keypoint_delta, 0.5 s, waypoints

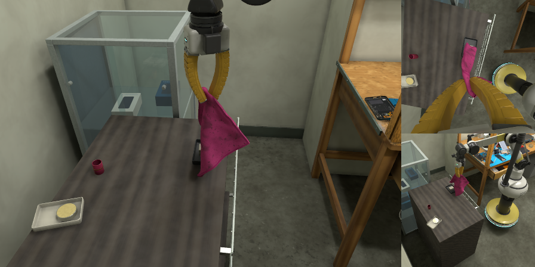R 7 343 626, 0 100 0, 96 0 28, 7. Camera 594, -1 58 82, 100 2 0

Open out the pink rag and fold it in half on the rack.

R506473501495500501505500498
